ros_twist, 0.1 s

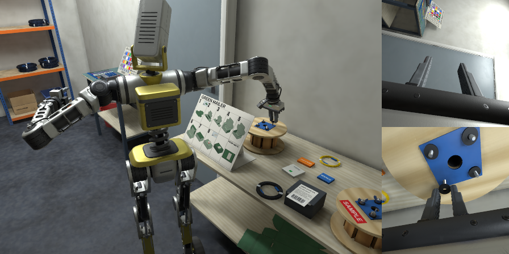R 6 -663 958, 7 -23 -97, 95 30 0, 21. L 419 394 1129, 91 -41 0, 0 0 100, 50. Base. Camera -1119 223 1620, 84 -29 -46, -34 -94 -2

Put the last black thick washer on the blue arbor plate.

right_twist: {linear: {x: 0.005, y: 0.001, z: -0.015}, angular: {x: 0.00, y: 0.00, z: 0.00}}
right_gripper: {position: 0.000}
left_twist: {linear: {x: 0.000, y: 0.000, z: 0.000}, angular: {x: 0.00, y: 0.00, z: 0.00}}
left_gripper: {position: 0.050}
cmd_vel: {linear: {x: 0.000, y: 0.000}, angular: {z: 0.00}}
